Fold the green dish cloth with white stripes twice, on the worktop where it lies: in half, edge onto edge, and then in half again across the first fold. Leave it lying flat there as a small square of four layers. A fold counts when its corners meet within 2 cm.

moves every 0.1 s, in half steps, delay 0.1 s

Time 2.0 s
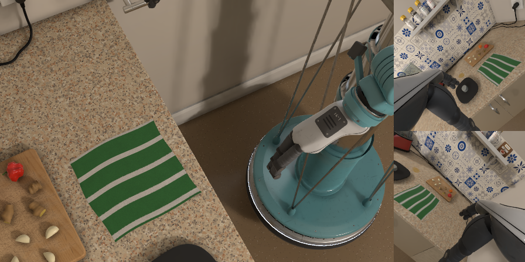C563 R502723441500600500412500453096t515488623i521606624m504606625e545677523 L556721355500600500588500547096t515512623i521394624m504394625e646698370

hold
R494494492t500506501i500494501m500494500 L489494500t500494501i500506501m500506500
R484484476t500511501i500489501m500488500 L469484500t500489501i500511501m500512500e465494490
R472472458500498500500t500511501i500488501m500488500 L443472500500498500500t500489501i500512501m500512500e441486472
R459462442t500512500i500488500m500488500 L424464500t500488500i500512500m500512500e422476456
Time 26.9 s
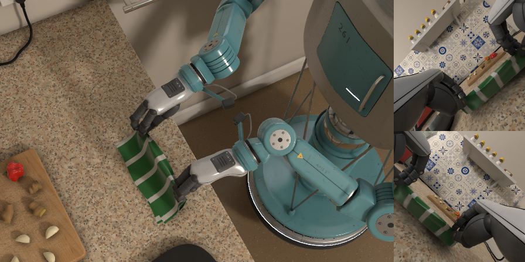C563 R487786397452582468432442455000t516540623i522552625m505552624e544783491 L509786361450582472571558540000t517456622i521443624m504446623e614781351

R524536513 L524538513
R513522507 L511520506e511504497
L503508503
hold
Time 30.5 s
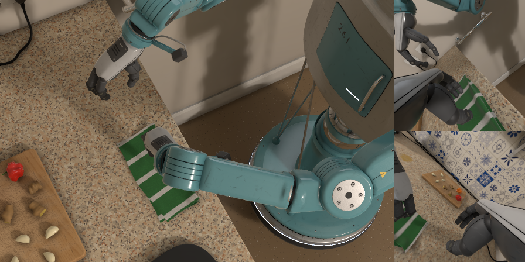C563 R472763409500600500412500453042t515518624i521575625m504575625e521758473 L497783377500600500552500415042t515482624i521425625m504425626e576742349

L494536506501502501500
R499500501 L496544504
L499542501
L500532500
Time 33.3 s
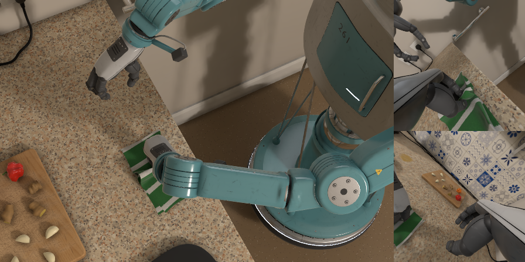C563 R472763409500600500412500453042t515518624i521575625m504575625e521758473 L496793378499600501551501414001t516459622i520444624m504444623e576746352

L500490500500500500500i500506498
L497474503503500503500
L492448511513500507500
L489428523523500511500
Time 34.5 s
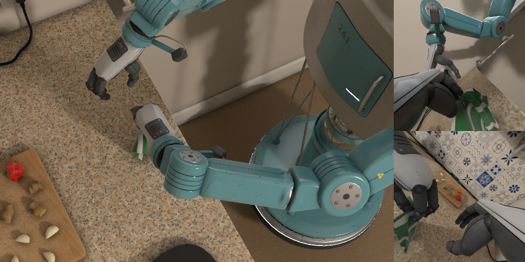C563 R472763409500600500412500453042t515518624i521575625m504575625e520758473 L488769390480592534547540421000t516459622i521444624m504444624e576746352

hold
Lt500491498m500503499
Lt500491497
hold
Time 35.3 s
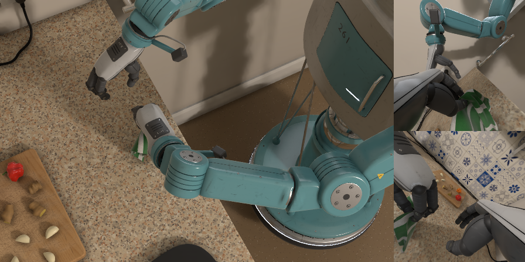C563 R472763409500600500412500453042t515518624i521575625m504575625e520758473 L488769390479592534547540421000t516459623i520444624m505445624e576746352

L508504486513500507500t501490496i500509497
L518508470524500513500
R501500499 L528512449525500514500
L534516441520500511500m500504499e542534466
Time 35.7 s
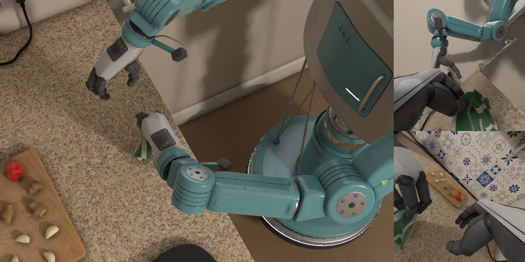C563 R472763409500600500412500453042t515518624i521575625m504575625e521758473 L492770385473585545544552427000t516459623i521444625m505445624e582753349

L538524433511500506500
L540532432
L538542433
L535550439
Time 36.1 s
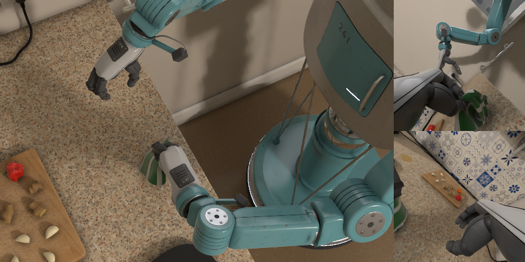C563 R472763409500600500412500453042t515518624i521575625m504575625e521758473 L500777371470582549542557430000t516459623i521444625m504445625e590758342

L531556446
L525556455
L518548467
L511534477
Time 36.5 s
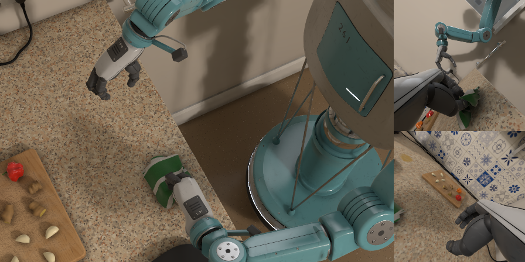C563 R472763409500600500412500453042t515518624i521575625m504575625e521758473 L505788362471582549542557430000t516459623i521444625m504445625e594760340

L507520487
hold
L500502500500500500500
hold
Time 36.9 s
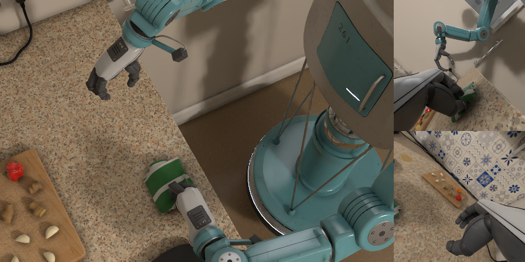C563 R472763409500600500412500453042t515518624i521575625m504575625e521758473 L506790360471582549542557430000t516459623i521444625m504445625e594760340

hold
L501480499490500496500t500491497i499508497
L503458494482500490500t500493498i500507498m500503499
L506434492472500483500m500502499
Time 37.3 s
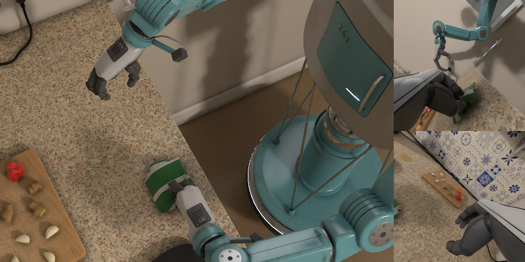C563 R472763409500600500412500453042t515518624i521575625m504575625e521758473 L507787359473586544544551426000t516459623i521444625m504445625e595759338

L506422492465500479500t500494498i500506498
L504420493456500476500
L506428494456500476500e470424479
L504444499462500479500
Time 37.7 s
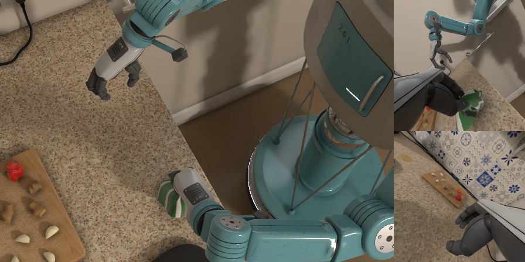C563 R472763409500600500412500453042t515518624i521575625m504575625e521758473 L509770357491599514551516415000t516460623i521445625m504445625e591746333

L503462500470500482500t500494498
L501480501483500489500
hold
hold
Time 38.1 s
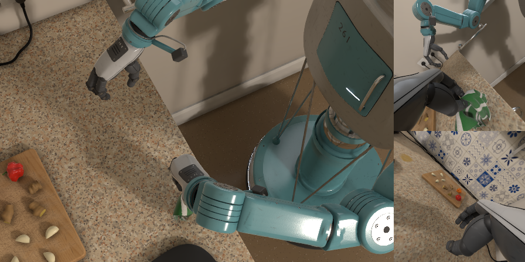C563 R472763409500600500412500453042t515518624i521575625m504575625e521758473 L509766356498600503552504414000t516460623i521445625m504445625e587739333

hold
hold
hold
hold
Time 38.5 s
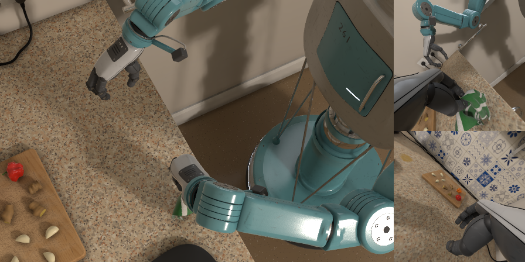C563 R472763409500600500412500453042t515518624i521575625m504575625e521758473 L509766356498600503552504414000t516460623i521445625m504445625e587739333

hold
hold
hold
hold
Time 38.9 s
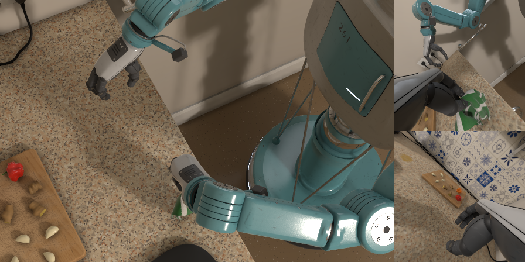C563 R472763409500600500412500453042t515518624i521575625m504575625e521758473 L509766356498600503551504414000t516460623i521445625m504445625e587739333

hold
hold
hold
hold
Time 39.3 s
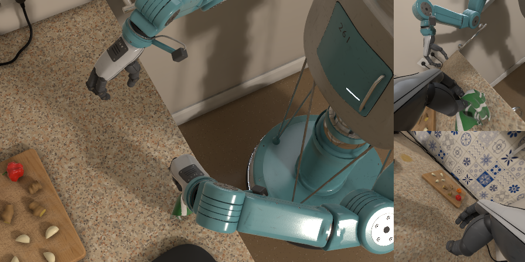C563 R472763409500600500412500453042t515518624i521575625m504575625e521758473 L509766356498600503551504414000t516460623i521445625m504445625e587740333

hold
hold
hold
hold
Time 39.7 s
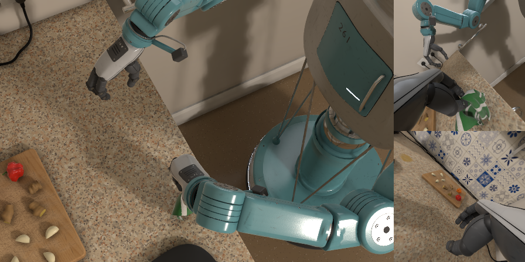C563 R472763409500600500412500453042t515518624i521575625m504575625e521758473 L509766356498600503551504414000t516460623i521445625m504445625e587739333

hold
L499502501
L493510513499500501500
L487518527497500503500
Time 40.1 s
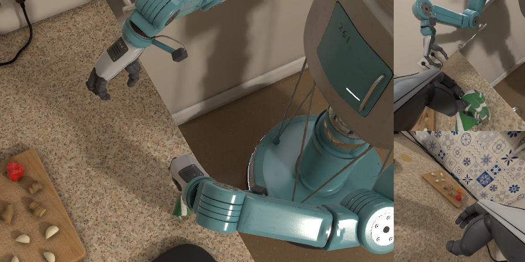C563 R472763409500600500412500453042t515518624i521575625m504575625e521758473 L508768358497600502552504414000t516460623i521445625m504445625e587740333

L479522547493500501500
L470524561492500500500
L466526568487500501500
L466530571483500500500
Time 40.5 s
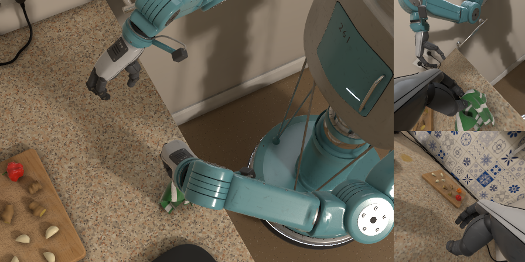C563 R472763409500600500412500453042t515518624i521575625m504575625e521758473 L503772368497600497551499414000t516460623i521445625m504445625e582741340

L466538571480500497500
L466544568479502496500
L470550558477502494500
L476550550477500494500t500494498e465482561
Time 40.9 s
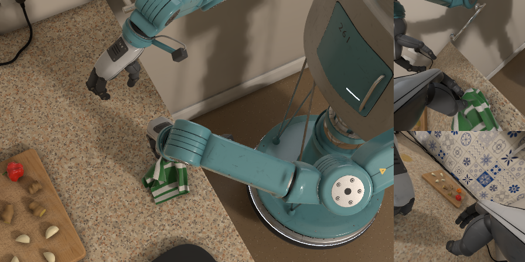C563 R472763409500600500412500453042t515518624i521575625m504575625e521758473 L496781381501598482550484415000t516460623i521445625m504445625e573739353

L483544537482500493500e473476552
L487534524486500494500e479478544
L493520513492500497500
hold
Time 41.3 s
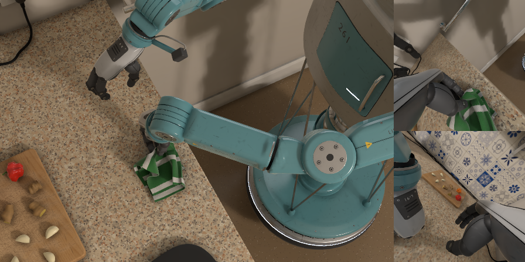C563 R472763409500600500412500453042t515518624i521575625m504575625e521758473 L493789387505596471549472418000t516460623i521445625m504445625e569735362

hold
hold
hold
L494502508506500506500
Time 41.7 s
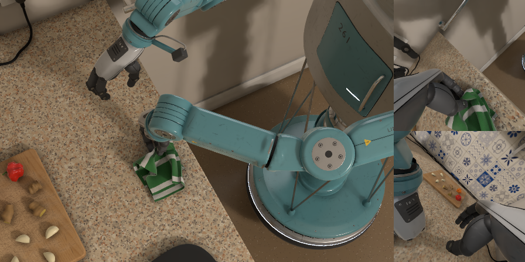C563 R472763409500600500412500453042t515518624i521575625m504575625e521758473 L493789387505596471549472418000t516460623i521445625m504445625e569735362

L489504520513502510500e506504489
L486504528517502514500e506502483
L486502528518500516500e506504480
L489502525516500513500e506508486
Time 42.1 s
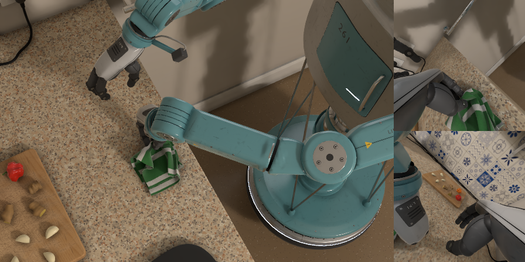C563 R472763409500600500412500453042t515518624i521575625m504575625e521758473 L490789392496598481551486415000t516460623i521445625m504445625e570736359

L492504517513500510500e503508492
L494502511
L499500504504500501500
hold
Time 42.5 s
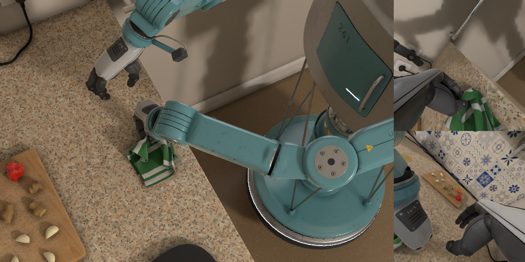C563 R472763409500600500412500453042t515518624i521575625m504575625e521758473 L489790395491599487551493414000t516460623i521445625m504445625e570737359

hold
hold
Lt500496499i500503499m500501500
L500498500t499502500i500498500m500496500
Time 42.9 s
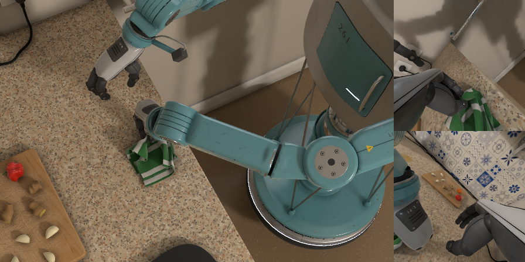C563 R472763409500600500412500453042t515518624i521575625m504575625e521758473 L489790395491599487551493414000t516460623i521445625m504445625e570737358

L500494500t499510501i500492500m500491500e497488497
L500490500t499506501i500496500m500496500e497482494
L500480497501500499500t499509501i500492501m500493501e499478490
L501470493506496497500t500504501i500497501m500497501e501480484
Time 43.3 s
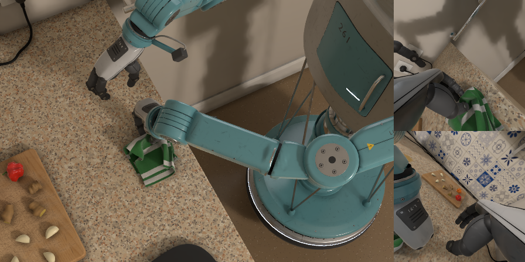C563 R472763409500600500412500453042t515518624i521575625m504575625e521758473 L489788395492599487551493414013t515467624i521439625m504439625e570734357

L504454484508480497500t500509500i500492500m500492500
L507448476510460496500t500512500i500489500m500489500
L508454463511446494500t500516500i500484500m500484500
L508468458511438494500m500488500
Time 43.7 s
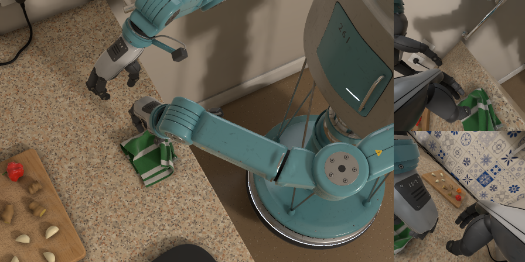C563 R473763409500600500412500453042t515518624i521575625m504575625e521758473 L490778390497600493571497429038t515479625i521427626m504426626e573730348

L510478453511434497500
L511484455511434497500
L513490456507434499500e524482462
L511494458503434500500
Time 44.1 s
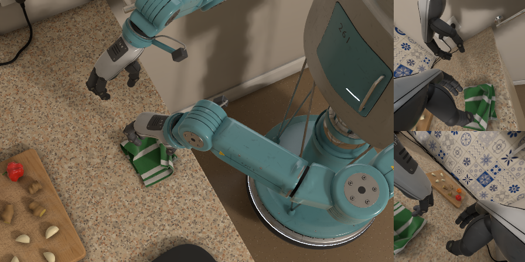C563 R472763409500600500412500453042t515518624i521575625m504575625e521758473 L493774381500600499595499470052t515486625i521420626m504420625e579727338

L511500460501434501500
L511506463501436501500
L508506469500446500500
L507508479500462500500
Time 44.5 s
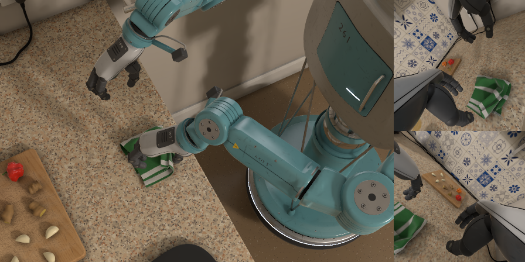C563 R472763409500600500412500453042t515518624i521575625m504575625e521758473 L495775373500600500599500514052t515486625i521420626m504420625e581727336

L504506490500480500500
hold
hold
hold
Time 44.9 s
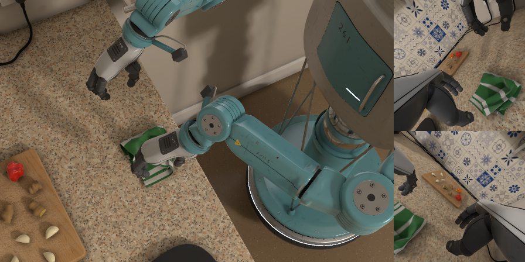C563 R472763409500600500412500453042t515518624i521575625m504575625e521758473 L496776372500600500597500523052t515486625i521420626m504420625e581727336

L487516516501500490500t500493500i500506500m500506500
L475532528504500479500i500511500m500511500
L473540524507500470500t500493500
L482540510507500467500t500495500m500505500
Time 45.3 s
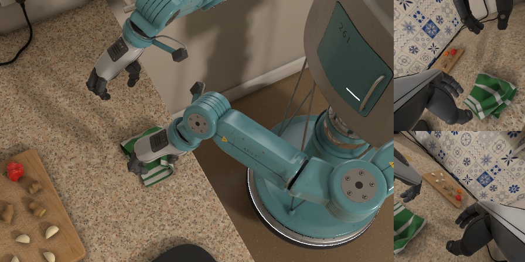C563 R472763409500600500412500453042t515518624i521575625m504575625e521758473 L492782376516599504596484522035t515480625i521430626m504429625e575728345

L489538500507500467500t500495500m500502500
L492534500506500472500t500497499i500503499m500501499
L496530501504500482500t500498500i500501500m500501500
L497526500501500493500
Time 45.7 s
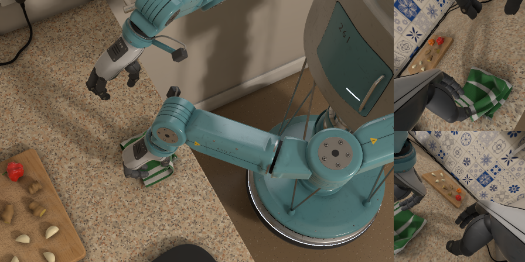C563 R472763409500600500412500453042t515518624i521575625m504575625e521758473 L491788376532594508592467521029t515476624i521432625m504431625e569729359

L500520497500500497500i500499500
L500514497t500502500i500497500m500498500
L501508501499500504500
L504504501497500506500i500495501m500497500
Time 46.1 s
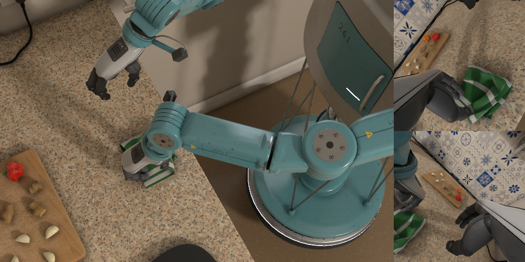C563 R472763409500600500412500453042t515518624i521575625m504575625e521758473 L491791376533594507592467521031t515477625i521432625m504431625e569731360

L508504500499498507500t500503500i500492501m500494501
L508504500499498507500t500502500
L508506500497500508500t500505500i500489500m500492500e514498466
L508506500497500511500t500502500i500492500m499495500
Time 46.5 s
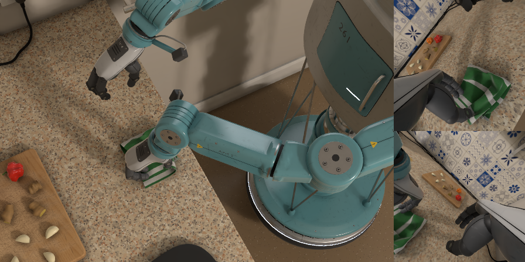C563 R473763409500600500412500453042t515518624i521575625m504575625e521758473 L493791377527596506594473522038t515480625i521428625m504426625e571731354

L511506500497500511500t500505500i500487500m499491500
L511508500497500511500t500502500i500491501m500495500
L510508499497500514500t500506500i500488500m500492500
L510510499499500516500t500503500m500495500
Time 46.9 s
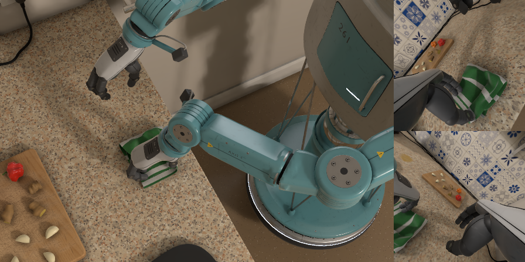C563 R473763409500600500412500453042t515518624i521575625m504575625e521758473 L494791377517599503596483522050t515484625i521420625m504419625e574732347

L510512501496500516500t500506500i501488500m500493500
L510512501496498516500i501492500
L510512501497500514500t500505500i501491500m500495500
L510512501499500513500t500505500m500496500
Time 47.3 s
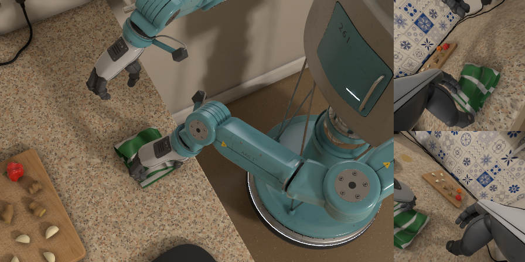C563 R473763409500600500412500453042t515518624i521575625m504575625e521758473 L495792377504600501597495522063t515489625i521411625m504411625e578733342

L507510501499500507500
L506508500499500504500i501498500
Lt501496500i500502501m500500501
L503506500t501492500i500506501m500503501
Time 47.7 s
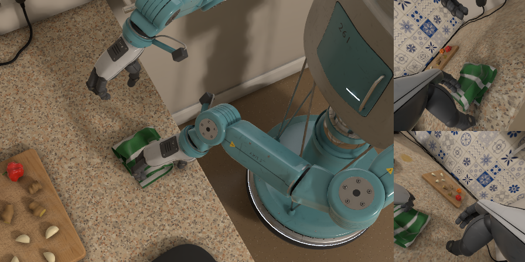C563 R473763409500600500412500453042t515518624i521575625m504575625e521758473 L496792377499600499597501522068t515491625i521408625m504409625e579735340

Lt500501499i500503500m500503500
L503506500t500503500i500504500m500504500
Lt500502500i500499500m500501500
Lt500502500i500504500m500503500
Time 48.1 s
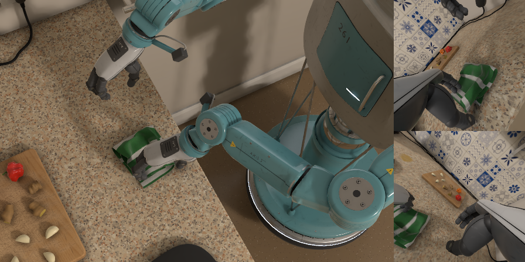C563 R472763409500600500412500453042t515518624i521575625m504575625e521758473 L496792377499600499597501522066t515492624i521410625m504411625e579735340

Li500505500m500503500
L503502500i500506500m500504500
L503492500i500505500
L501478499500502497500
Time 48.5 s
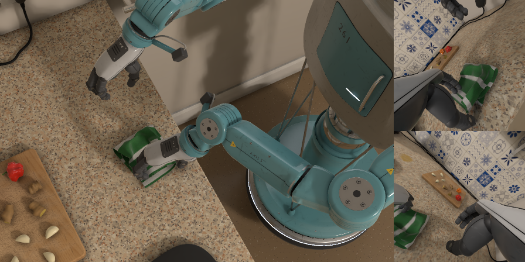C563 R472763409500600500412500453042t515518624i521575625m504575625e521758473 L496791377500600500598500522063t515493624i521415625m504415625e580734340

L500462500499508499500
R496502501501490501500t500504500i500496500m500496500 L500454503494518500500t500494500i500505500m500505500
R490504501504470501500t500505500i500498500m500499500 L500458506493528499500t500489500i500510500m500511500
R487506501506452503500t500502500i500499500m500498500 L497464508492536500500t500488500i500512500m500512500
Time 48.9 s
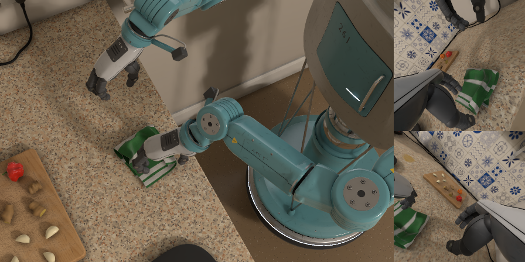C563 R472764409499600501417500445037t515521624i521572625m504573625e520757474 L496784378500600496599500510053t515488624i521420625m504419625e580730338

R486508500504444504500t500502500i500499500m500499500 L497470514489540500500t500489500i500505500m500507500e499472496
R486510497506440506500t500508498i500494499m500496499 L497474520489544500500t500497500i500504500m500505500e497474500
R487510493504438507500t500501500i500499500m500499500 L497480523489544500500t500498500i500502500e499480501
R491510489504438507500t500507499i500496500m500497500 L497484523489544503500i500501500m500501500
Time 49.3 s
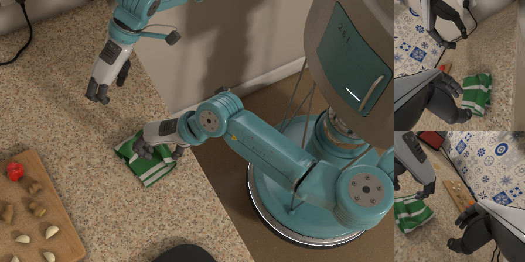C563 R469765409494600504447500415029t515526623i521569625m504571625e518754478 L496778381498599488598500480037t515480624i521428625m504428625e579725338

R494514486501438507500t500496501i500502501m500500501 L496488524487544504500t500495499i500504499m500501499
R494516483501438507500 L496490527489546506500t500499500i500501500m499500500
R496516479500438508500 L494494528489546506500t500497500i500503500m500502500
R501518473500438508500 L494498531490544507500t500500501i500499501m500500501
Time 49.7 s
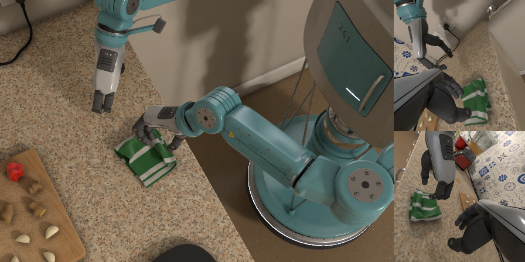C563 R467769405487599501490500401032t515523624i521571626m504570626e516750476 L494776386489598482586500449033t515477624i521430625m504429625e578724339

R506522469500438508500 L493500535490544507500t500497500i500501500m500501500
R510528459500438508500 L490506538492544508500t500501500i500499500m500499500
R517536449499440510500 L487510541490544510500i500499500
R523538446497450508500 L486516542493538510500
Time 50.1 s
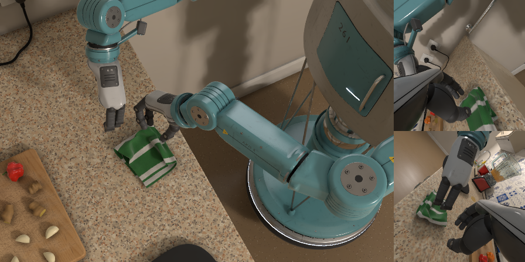C563 R469774396483598494534500406033t515523624i521571626m504570626e516745468 L492777394477595480565500424032t515477624i521430625m504429625e575725343

R524532453499470504500 L486518537496528507500
R517522469499486501500 L489516525497516503500
R508510486 L494506511499506501500
hold
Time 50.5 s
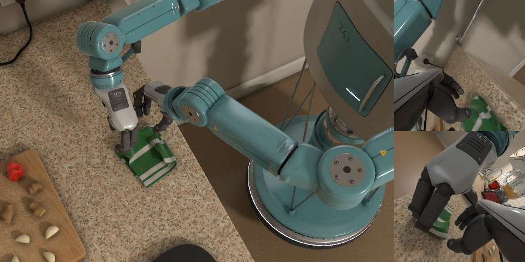C563 R473779389482598490547500412033t515523624i521571626m504570626e517743461 L489779400472594481554500416034t515478624i521429625m504429625e573728348

L500500500
R500500500
R501502501t500503500i500497500m500496500 L500502500t500497500i500503500m500502500
R506514500t500505500i500494500m500494500 L501514501t500495500i500505500m500505500e500500500
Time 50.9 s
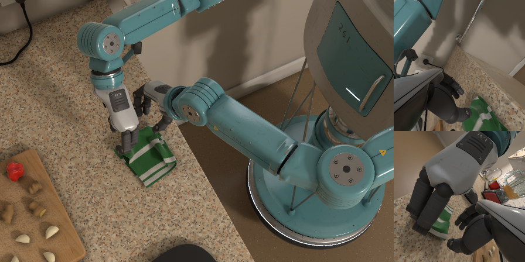C563 R473779389482598490547500412032t515523624i521571626m504570626e517744462 L489779400471594481554500416033t515477624i521430625m504429625e573728348

R508526500500498500500t500505500 L500526503t500495500i500505500
R508536500t500501500i500499500m500499500 L500534503t500496500i500504500m500505500
R507538501500498500500t500505499i500497499m500498499 L500538503m500501500
R504534501t500501500i500499500m500500499 L500534500m500502500
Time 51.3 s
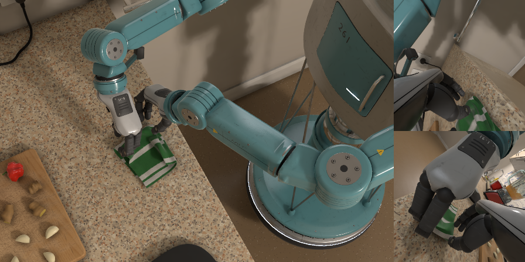C563 R475786389482598490548500412023t515527624i521566625m504565626e519748462 L489786400472594481555500416022t515472624i521435626m504434625e573731349

R501530501t500502500i500497500m500498500 L500530500t500498500i500502500
R500522500t500504499i500496499m500497499 L500522500t500499500i501500500m500501500
R500516500t499500500i500501500m499500500 L500516500
Rt500499500i500502500m500501500 L500508500i500499500
